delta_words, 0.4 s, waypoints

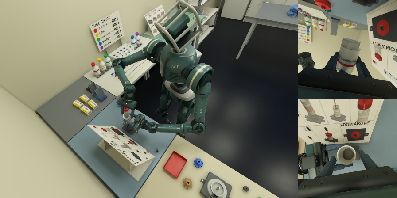R -232 867 549, -21 89 -41, -89 0 46, 72. L -234 890 540, -89 4 46, -46 0 -89, 51. Base. Camera 1060, -7 78 62, 100 8 0

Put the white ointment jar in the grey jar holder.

R left 6 down 18 near 10 tipaway 0 L right 0 tipnear 1 cw 1 close 10 B500500500
